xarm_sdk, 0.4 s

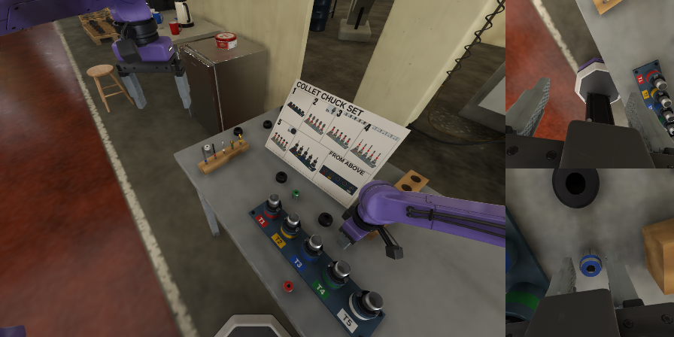R 363 -281 894, 0 0 -100, 52 -86 1, 39. L 548 203 1232, 0 0 -100, 0 -100 0, 94. Base. Head 0 49. Camera 128 0 1476, 66 0 -75, 0 -100 0
right.set_servo_cartesian([362.8, -280.7, 893.7, 179.7, 0.0, 31.2])
right.set_gripper_position(350)
left.set_servo_cartesian([548.1, 202.7, 1232.5, 179.8, 0.2, 0.2])
left.set_gripper_position(850)
base.move(0.0, 0.0, 0.0)
head.move(-0.1, 48.7)

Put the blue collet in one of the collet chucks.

right.set_servo_cartesian([362.9, -280.8, 893.5, 179.6, -0.1, 31.3])
right.set_gripper_position(0)
left.set_servo_cartesian([548.0, 202.7, 1232.5, 179.8, 0.2, 0.2])
